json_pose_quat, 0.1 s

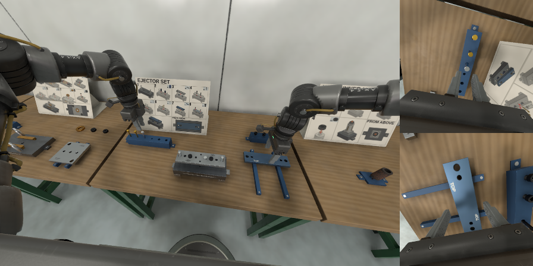R 519 -283 72, 0 0 -100, 100 -5 0, 76. L 585 341 134, 0 0 -100, 100 -5 0, 24. Base. Camera 131 7 580, 69 6 -72, 9 -100 0
{"right": {"position": [0.519, -0.283, 0.072], "rotation": [0.001, 0.725, 0.689, 0.000], "gripper": 0.076}, "left": {"position": [0.585, 0.341, 0.134], "rotation": [0.001, -0.726, -0.688, 0.002], "gripper": 0.024}, "base": [0.000, 0.000, 0.000]}

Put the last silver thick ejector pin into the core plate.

{"left": {"position": [0.587, 0.344, 0.119], "rotation": [0.000, -0.726, -0.688, 0.000]}}
